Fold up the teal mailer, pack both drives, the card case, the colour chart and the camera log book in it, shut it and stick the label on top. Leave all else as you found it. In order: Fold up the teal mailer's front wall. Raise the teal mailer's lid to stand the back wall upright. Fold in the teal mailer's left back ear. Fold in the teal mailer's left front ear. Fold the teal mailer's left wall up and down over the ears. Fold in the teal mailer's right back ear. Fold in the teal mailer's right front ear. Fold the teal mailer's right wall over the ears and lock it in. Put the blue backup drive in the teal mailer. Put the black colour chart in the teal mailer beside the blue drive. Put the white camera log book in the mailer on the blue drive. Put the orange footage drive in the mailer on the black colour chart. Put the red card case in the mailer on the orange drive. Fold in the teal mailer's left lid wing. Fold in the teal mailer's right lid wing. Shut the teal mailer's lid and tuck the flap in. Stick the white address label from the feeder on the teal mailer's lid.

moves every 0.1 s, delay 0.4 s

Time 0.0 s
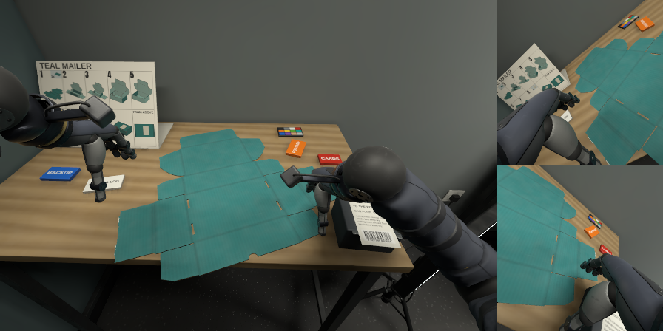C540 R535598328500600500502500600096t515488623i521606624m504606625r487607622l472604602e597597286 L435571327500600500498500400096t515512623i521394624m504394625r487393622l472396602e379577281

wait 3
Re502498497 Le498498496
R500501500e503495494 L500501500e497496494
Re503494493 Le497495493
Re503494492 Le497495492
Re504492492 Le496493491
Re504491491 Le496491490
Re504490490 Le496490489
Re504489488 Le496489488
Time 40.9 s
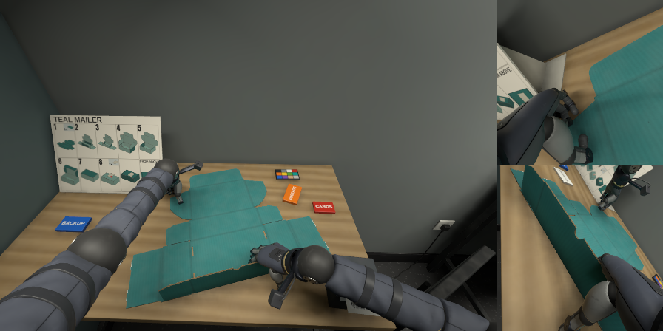C540 R510661319499600499430500571096t515488623i521606624m504606625r487607622l472604602e600613267 L430664396506599488544486411023t516480606i517427607m506456574r490460566l478461560e427598302

L498502505
L496502507
R500513500 L496501508
L497502506
hold
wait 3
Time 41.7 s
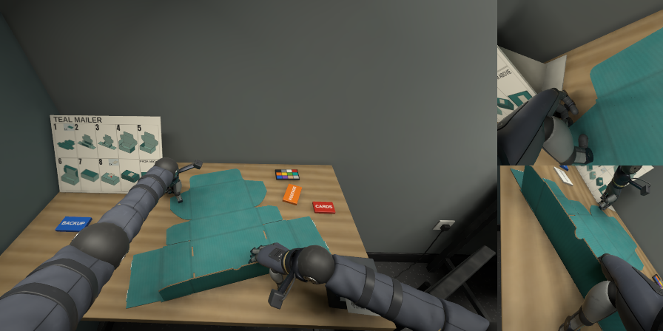C540 R510661319499600499430500571096t515488623i521606624m504606625r487607622l472604602e600613267 L429664397506599488544486411023t516480606i517427607m506456574r490460566l478461560e429596304

Rm501509500
L499504503
L499506502
L499506502
L499505502
L500504502
L500504502
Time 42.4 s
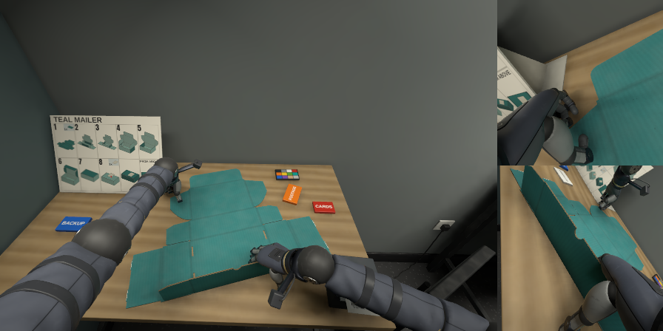C540 R510661319499600499430500572096t515488623i521606624m504606625r487607622l472604602e600613267 L429664398506599488544486411023t516480606i517427607m506456574r490460566l478461560e430595304

L499505502
hold
Li500499501
Rm500509500
Li500499502
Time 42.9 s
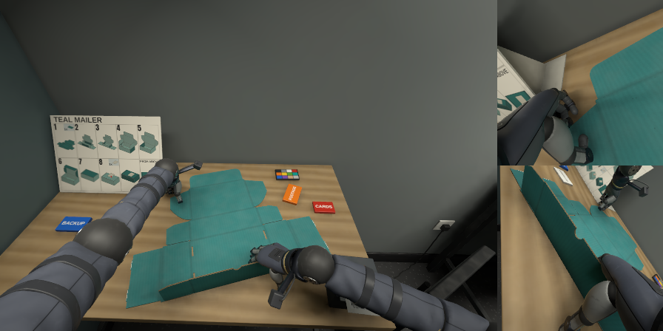C540 R510661319499600499430500572096t515488623i521606624m504606625r487607622l472604602e600613267 L429665398506599488544487411023t516480606i517427607m506456574r490460566l478461560e431594305

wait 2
Li499498501
Rm501509499
L500504500
L500504499
L501505499
Rm501509500 L501505498
L501504498
L500504499
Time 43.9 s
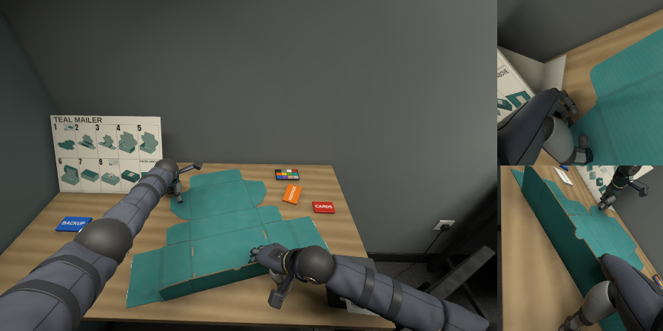C540 R510661319499600499430500571096t515488623i521606624m504607625r487607622l472604602e600613267 L429665398506599489544487411023t516480606i516426608m506456574r490460566l478461560e430595304

L500504499
L500504499i500501501
L500504499
L500504499
L500504499
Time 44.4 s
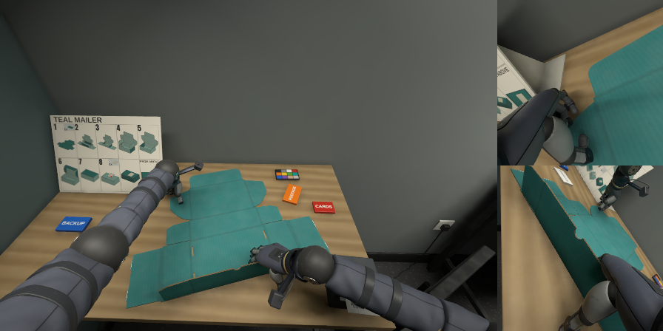C540 R510661319499600499430500571096t515488623i521606624m504606625r487607622l472604602e600613267 L430665397506599489544487411024t516480606i516425608m506456574r490460566l478461560e428598303

L500504499
Li500501500
Rm502510500
Li500503499
hold
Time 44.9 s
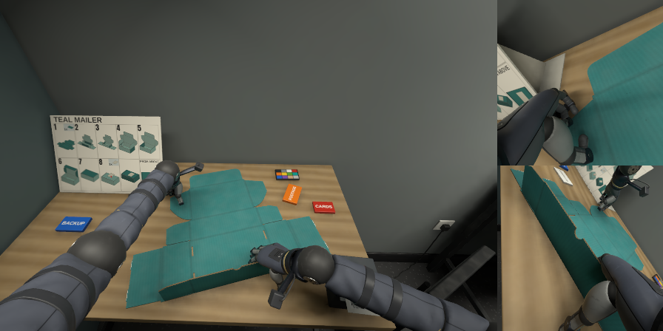C540 R510661319499600499430500571096t515488623i521606624m504606625r487607622l472604602e600613267 L431665395506599488544487411024t516480606i516426608m506456574r490460566l478461560e427599301

Rm501510499
hold
Li500504500
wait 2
Rm501510499 L500503500i501504499
L500502500i501505499
L500502500
L500500500
Rm501511499 L500499499i501506498
L500498499i501507498
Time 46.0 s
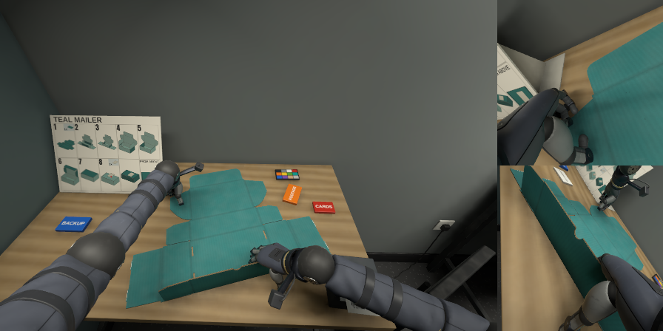C540 R510661319499600500430499572096t515488623i521606624m504606625r487607622l472604602e600613267 L431665395506599488544487411024t516480606i516425608m506456574r490460566l478461560e427600300

L501498500
Rm500512498 L501497501i501508497
L501498500
Li501508497
Li501508497
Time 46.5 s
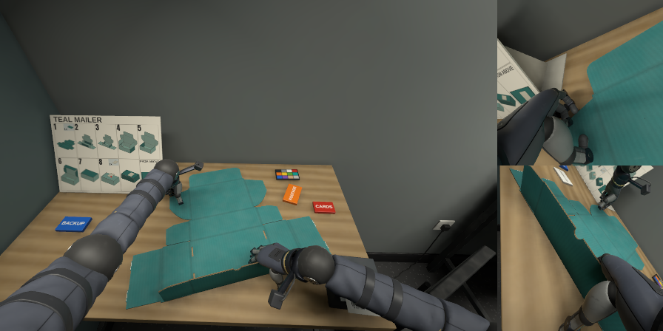C540 R511661319499600499430500572096t515488623i521606624m504606625r487607622l472604602e600613266 L431663394506599488544487411024t516480606i516424609m506456574r490460566l478461560e426601300

Rm500507500
Rm500506501 L502503500500500500500i501508497
Rm500505501 Li501509497
Rm501504501
Rm501503501
Rm501502501 L502502500
Rm501502502 L502497500
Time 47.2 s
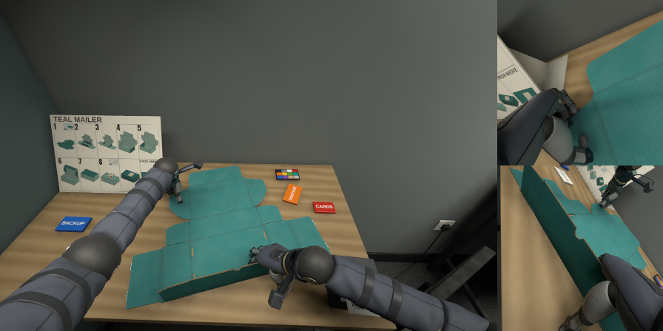C540 R510661319499600499430500571096t515488623i521606624m504611624r487607622l472604602e600613266 L431662394506599488544487411024t516480606i516426607m506456574r490460566l478461560e425601299

Rm500501502 L502492499i501509498
Rm500500502 L503489498
L503489498
Rm501500501 L503490497
Rm501499501 L503489497
L503489497
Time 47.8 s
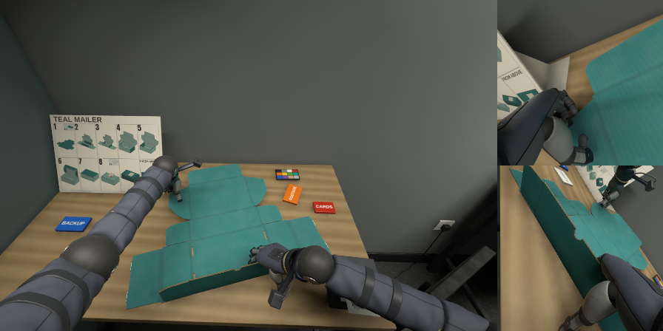C540 R510661319499600499430499571096t515488623i521606624m504610625r487607622l472604602e600613266 L431659394506599489544487411023t516480606i516426608m506456574r490460566l478461560e424601299

Rm500498502 L504489497
L504489496
Rm500498502 L504489496
Rm501497502 L504490497i501508497
L504490496
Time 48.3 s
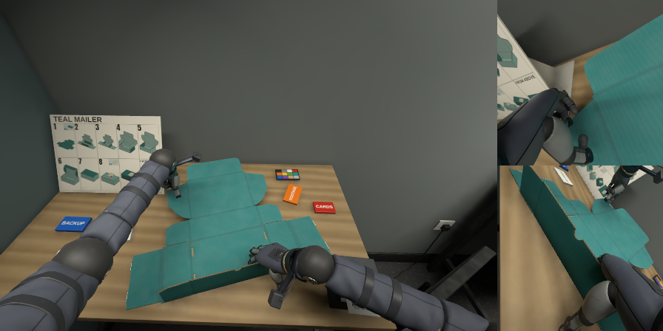C540 R510661319499600499430499571096t515488623i521606624m504609625r487607622l472604602e600613266 L431652393506599489544487411023t516480606i516427608m506456574r490460566l478461560e422601298

Rm501496502 L504489496
L504489496
Rm501496503 L504490496i501506498
Rm501495503 L503490495i500502499
R502513498 L501489496i499495502
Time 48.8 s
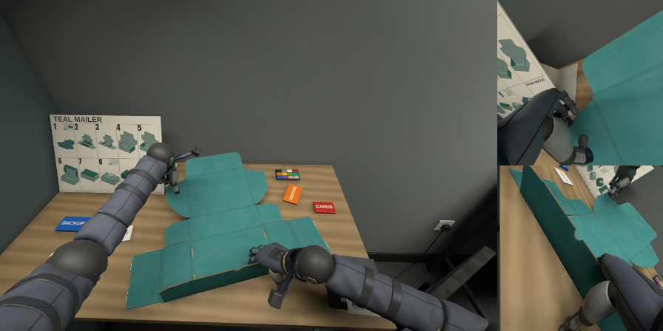C540 R510661319499600499430500571096t515488623i521606624m504609625r487607622l472604602e600613266 L432645391506599489544487411022t516480606i517428607m506456574r490460566l478461560e420601297

Rm500493503 L501490496i499494502
L501490496i499495502
Rm501493502 L501491495
Rm501493502 L501495497
Rm501492502
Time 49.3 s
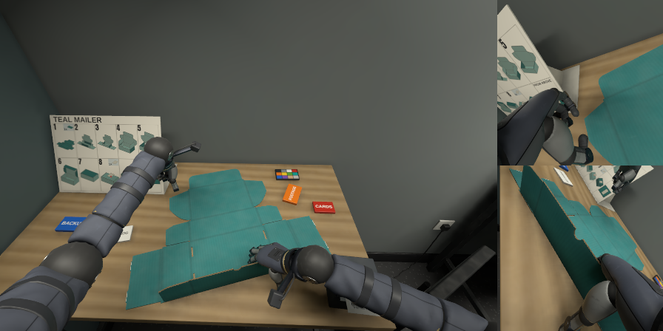C540 R510661319499600500430499571096t515488623i521606624m504609625r487607622l472604602e600613267 L433639388506599489544487411021t516480606i517430606m506456574r490460566l478461560e417602296

L500501501
hold
Rm501492503 L500502502
L498506505499499500500
Rm501491503 L497510508
L497515510500498500500
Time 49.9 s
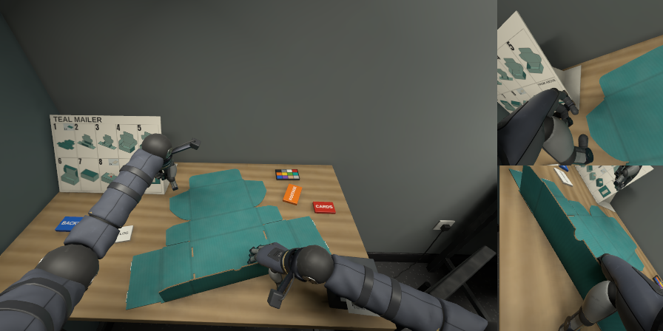C540 R510661319498600500430499571096t515488623i521606624m504608625r487607622l472604602e600613267 L434636386506599488544487411023t516480606i516427608m506456574r490460566l478461560e416602295

Rm501490503 L496520512
L495526514500498500500
R503514497 L494530515500498501500
Rm501490503 L495532513
L496531511501499500500
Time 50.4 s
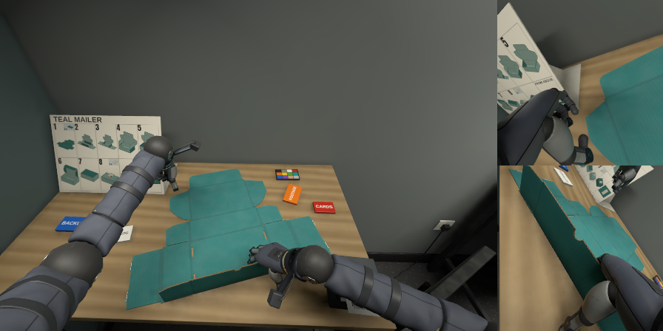C540 R510661319499600500430499571096t515488623i521606624m504608625r487607622l472604602e600613267 L432640388507599488546486412023t516480606i516427608m506456574r490460566l478461560e417602296

Rm501489503 L497529509
L498526507
L499521506
Rm501489503 L499516505
L500509503
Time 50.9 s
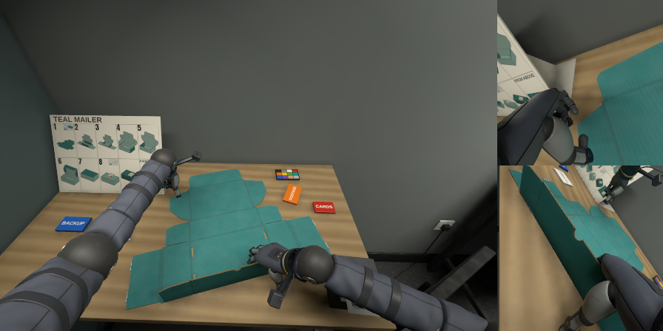C540 R510661319498600500430499571096t515488623i521606624m504608625r487607622l472604602e600613266 L430656395507599488548486413023t516480606i516427608m506456574r490460566l478461560e424600299

Rm501488503 L500504502
hold
hold
hold
hold
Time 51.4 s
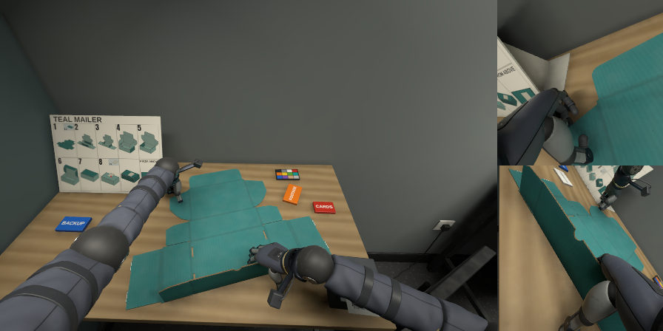C540 R510661319498600500430499571096t515488623i521606624m504608625r487607622l472604602e600613266 L429664396507599488548487413023t516480606i516427608m506456574r490460566l478461560e429597302

Rm501487504 L500502502
hold
hold
Rm501487503
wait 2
L500502502
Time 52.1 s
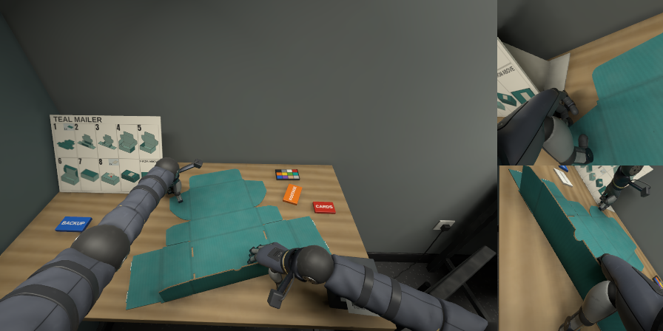C540 R510661320498600500430499571096t515488623i521606624m504607625r487607622l472604602e600613266 L429664397507599489548487413023t516480606i516427608m506456574r490460566l478461560e429597302

L501504502
Rm501487502 L502504503
L501504502
L500504501
L500504501
hold
Li500499500
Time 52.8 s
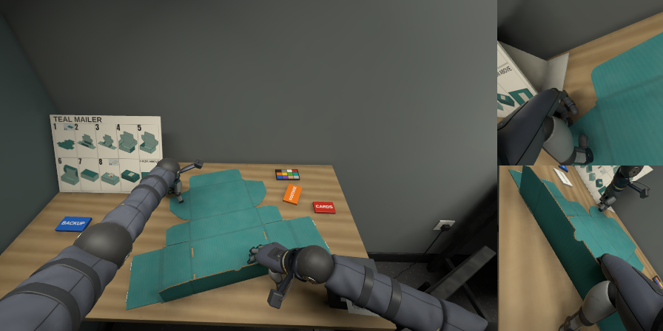C540 R510661320498600500430499571096t515488623i521606624m504607625r487607622l472604602e600613266 L430665397507599489548487413023t516480606i516427608m506456574r490460566l478461560e431596303

hold
Rm501486503
Li500499501
L500503500499500500500i500498501
hold
L501503500
L501503498i499499502
L502503497
L502503496
Rm501485503 L503503496i500500501
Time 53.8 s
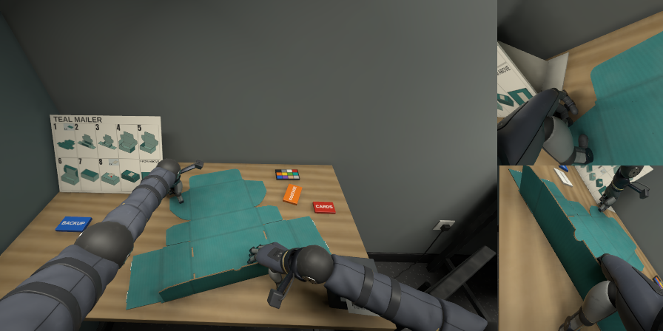C540 R510661320498600500430499571096t515488623i521606624m504607625r487607622l472604602e600613267 L430665397507599489548487413023t516480606i517427607m506456574r490460566l478461560e431596303

L502503496
L502503496
L501503497
L501503498i500501500
L501503497
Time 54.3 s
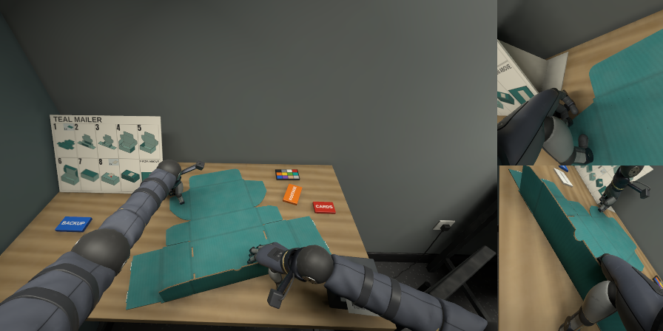C540 R510661320498600500430499571096t515488623i521606624m504607625r487607622l472604602e600613267 L431665396507599489548487413023t516480606i516426608m506456574r490460566l478461560e429599301

hold
Rm501485504 L501503498i500503500
hold
L501504499i500504499
Li501505499
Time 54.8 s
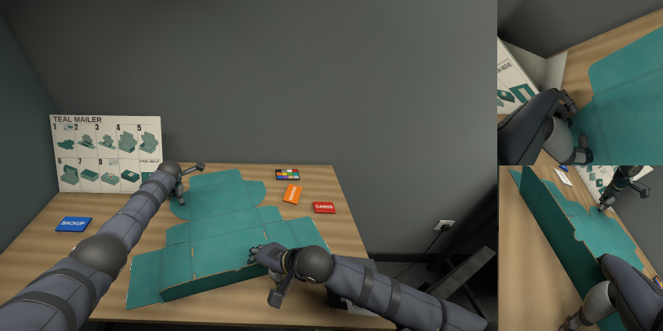C540 R510661320498600500430499571096t515488623i521606624m504606625r487607622l472604602e600613266 L432665394507599489548487413024t516480606i516424608m506456574r490460566l478461560e428601299

hold
Li501506499
Rm501486502
hold
Li500507499
Rm501487502 L502501498i501507499
L502500498
L503499498i501506498
Rm501490503 L503498499
Rm501491503 L503497499
L503496500
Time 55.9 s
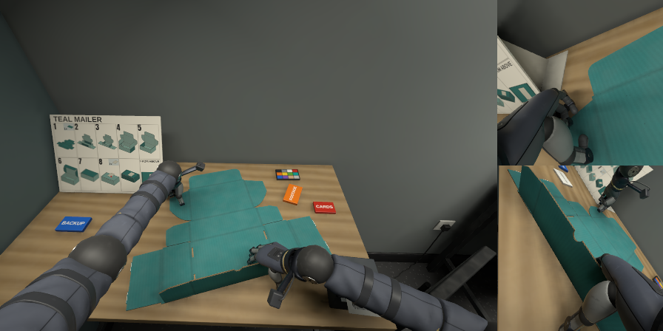C540 R510661320498600500430499571096t515488623i521606624m504604625r487607622l472604602e600613266 L431665394506599489548487413023t516480606i516426608m506456574r490460566l478461560e428601299

Rm501492503 L503496500
Rm501492503 L503497500i501507497
Rm501493503
hold
Rm501494503 Li501507497
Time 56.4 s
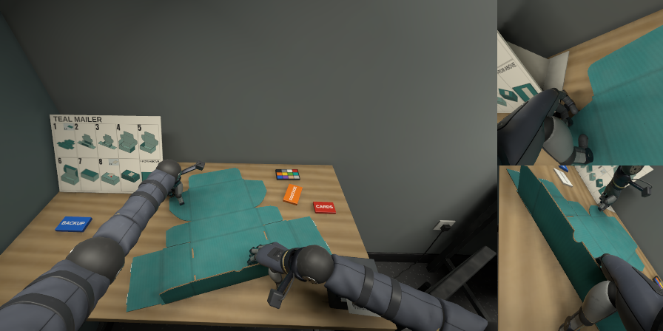C540 R510661319498600500430499571096t515488623i521606624m504604625r487607622l472604602e600613266 L432663393507599488548487414024t516480606i516425608m506456574r490460566l478461560e427602298

Li501508497
Rm501495503
R504514497 L504501500
Rm501496503 L504499499
L504496499
L504494499
Rm500497502 L504493498i501509498
L504493498
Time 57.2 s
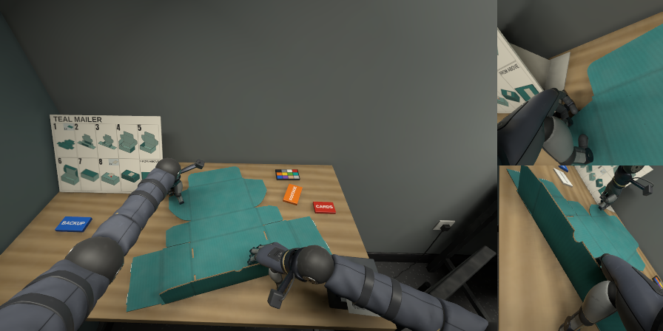C540 R510661319498600500430499571096t515488623i521606624m504604626r487607622l472604602e600613266 L431662393507599488549487414023t516480606i516426607m506456574r490460566l478461560e427602299

Rm500498502 L504493497
L504495497
hold
Rm500499502
Li502510496
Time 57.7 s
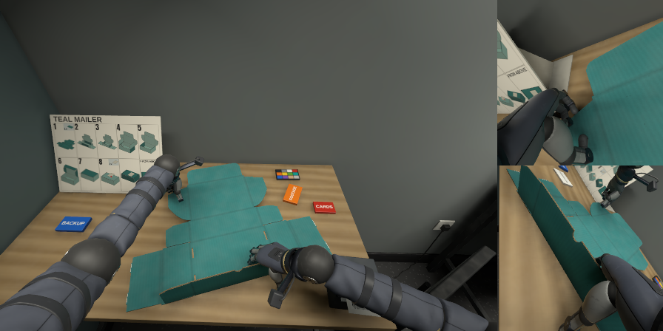C540 R510661319498600500430499571096t515488623i521606624m504604626r487607622l472604602e600613266 L432658393506599489549487414024t516480606i516426608m506456574r490460566l478461560e425602298

hold
Rm500500501 L503501499i502511496
L504498498
Rm500501501 L504495497
R503513498 L504494497
L504495497
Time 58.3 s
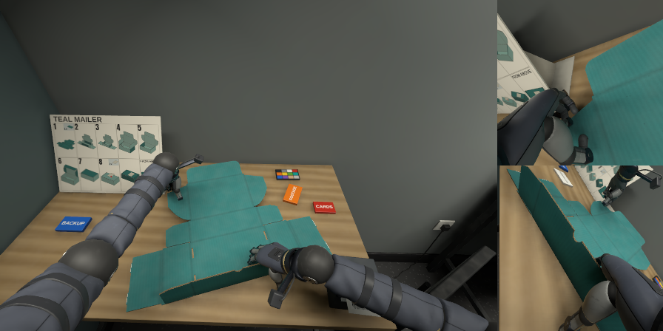C540 R510661319498600500430499571096t515488623i521606624m504605626r487607622l472604602e600613266 L432656392507599489549487414023t516480606i516426608m506456574r490460566l478461560e424602297

R503513498 L504495497
Rm500501502 L504496497
hold
L504502498
Li501509498
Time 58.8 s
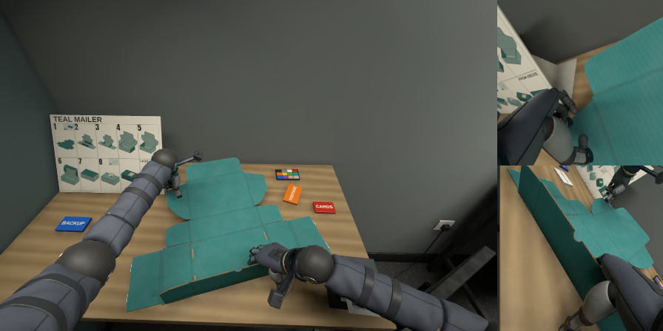C540 R510661319499600500430499571096t515488623i521606624m504605625r487607622l472604602e600613266 L432652392506599489549487414023t516480606i516427607m506456574r490460566l478461560e423602297

Rm500501502
L504502499
Rm500502502 L504498498
L504495497
L504495497
L504496497
L504495496
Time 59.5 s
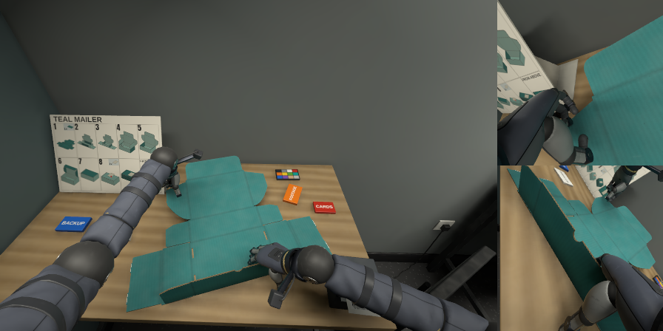C540 R510661319499600500430499571096t515488623i521606624m504606625r487607622l472604602e600613266 L432650391506599489549487414023t516480606i516427607m506456574r490460566l478461560e422603297

L504496497
L503500498
Rm500502501 Li501508498
hold
Li501507498
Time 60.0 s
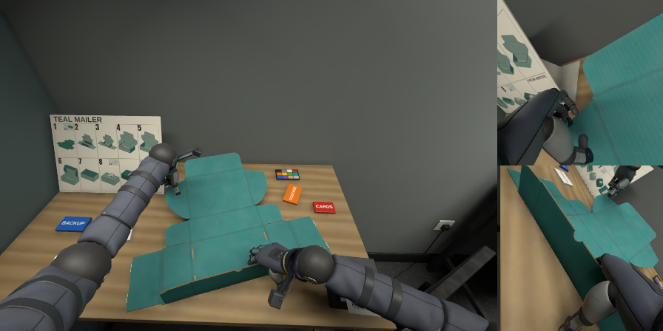C540 R510661319499600500430499571096t515488623i521606624m504606626r487607622l472604602e600613266 L432646390506599489549487414023t516480606i517427607m506456574r490460566l478461560e421603296

Rm500502501 L504502498
L504498497
L504496496i501507498
Rm500503501 L505495496i501506498
L505496496
L505496496
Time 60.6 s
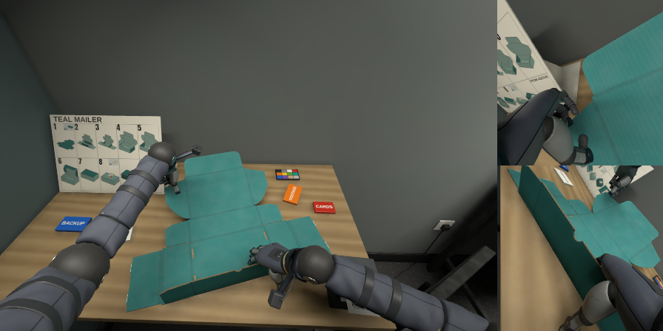C540 R510661319499600500430499571096t515488623i521606624m504606625r487607622l472604602e600613266 L432644389506599489549487414023t516480606i517428607m506456574r490460566l478461560e420603296

L504497497
Li501506498
hold
L503503500i501505499
hold
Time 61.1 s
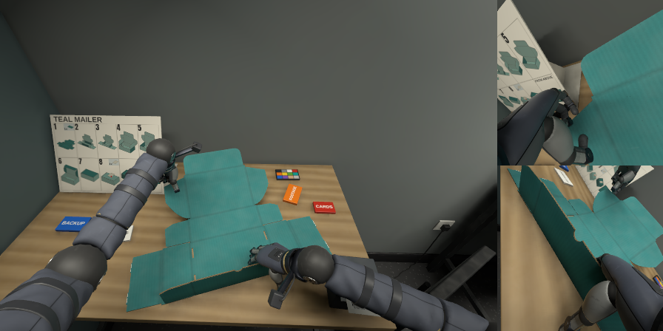C540 R510661319499600499430499571096t515488623i521606624m504607625r487607622l472604602e600613267 L433640388506599489549487414023t516480606i517427607m506456574r490460566l478461560e419603296

Rm500502502 L503502499
L504500497
L504498495i501505499
L504497494
L504497494i501505499
L504497494
L504498495
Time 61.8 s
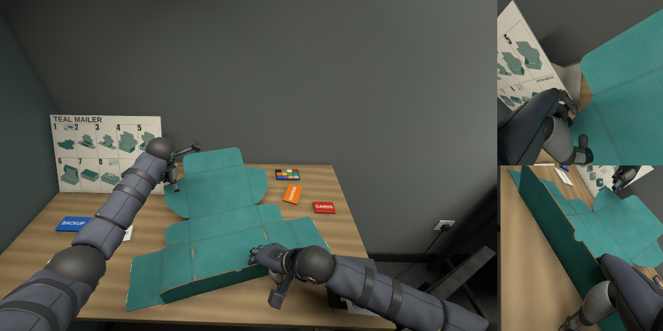C540 R510661319499600500430499571096t515488623i521606624m504606625r487607622l472604602e600613267 L433639387506599489549487414023t516480606i516427608m506456574r490460566l478461560e419603295

Rm500502501 Li501505498
L503503499
hold
hold
L501504504
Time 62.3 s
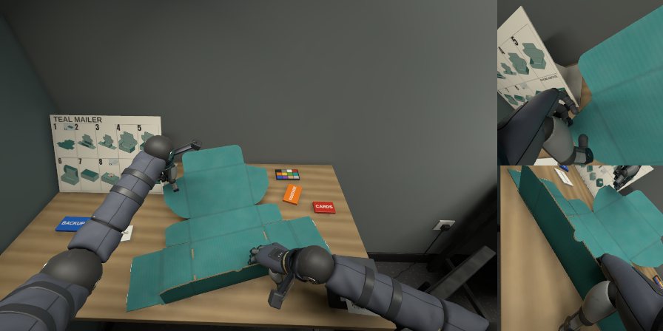C540 R510661319499600500430499571096t515488623i521606624m504606625r487607622l472604602e600613267 L434636384506599489549487414023t516480606i516426608m506456574r490460566l478461560e417604294

L499504508i501505499
L495504512i500500501
L493506514i499497502
L494508513i499496501
Rm500499502 L496508511
L498505507
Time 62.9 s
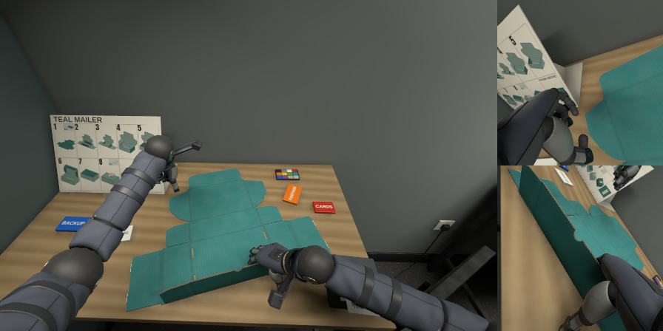C540 R510661319499600499430499571096t515488623i521606624m504608625r487607622l472604602e600613267 L434636385507599488548486413021t516480606i517431606m506456574r490460566l478461560e418604295

L499503504
Rm500498502
hold
hold
hold
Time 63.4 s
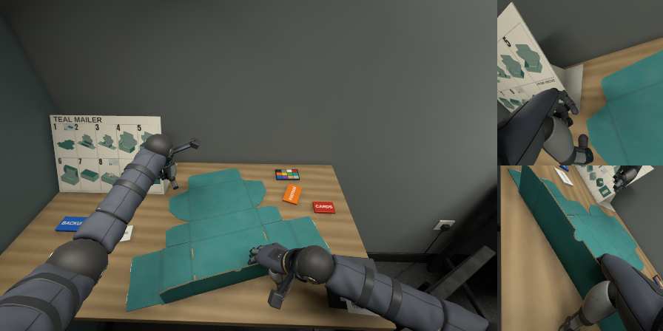C540 R510661319499600499430499571096t515488623i521606624m504608625r487607622l472604602e600613267 L432639390507599488548486413023t516480606i517427607m506456574r490460566l478461560e419601297

Rm500497502
L499503503
hold
L500502503
Rm500497502
Rm500496502
Lt504498501i500497502m500500501
Lt526485503i500481508m500501515r500501505l500500501
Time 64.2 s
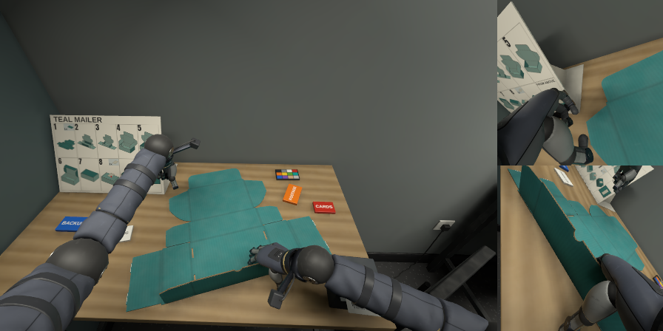C540 R510661319499600500430499571096t515488623i521606624m504608625r487607622l472604602e600613267 L432639390507599488548487413023t516480606i517427607m506456574r490460566l478461560e420601297

Lt545465497i502457506m498471545r499493532l500500516
Lt546447483i504440491m497419544r494453553l493478540
Rm500496502 Lt524439469i509452483m499398514r494408534l481435536
Lt496447468i509475485m501423486r494408502l479423512
Li506491492l487442488
Rm500495502 Lt490487491i502500499m500492494r499483488l497478487
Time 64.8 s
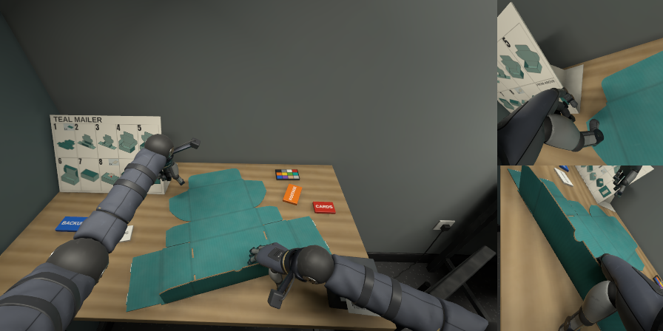C540 R510661319499600499430499571096t515488623i521606624m504607625r487607622l472604602e600613267 L432639390507599488548487413023t552459609i517395616m504446608r489459587l479462569e420601298

Lt496498500i499517511m500508505r500500499l501495495
Lt503503503i498542514m500532513r502520510l502507505
Lt504504504i498550506m500552508r503542510l505526509
Lt504505504i498541495m500550497r503550500l508541504
Rm501495503 Lt504504503i499520494m500529493r502539492l507538495
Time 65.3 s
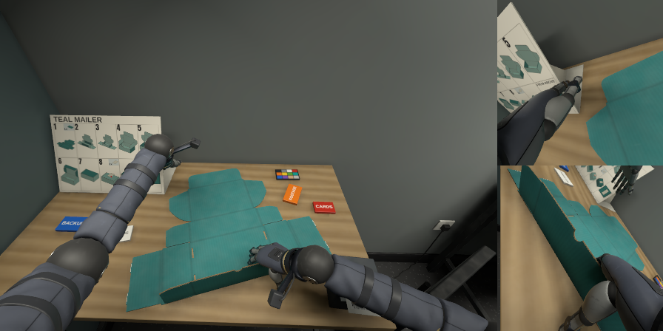C540 R510661319499600499430499571096t515488623i521606624m504607625r487607622l472604602e600613267 L432639390507599488548487413027t559397574i526359600m504352607r483361604l459382590e420601298

Li499508496l504522493
Li500503498m500504497l501508496
Lt500501500i500502499m500503498l500503498
Rm500494503 Lt504506499
Lt506507500
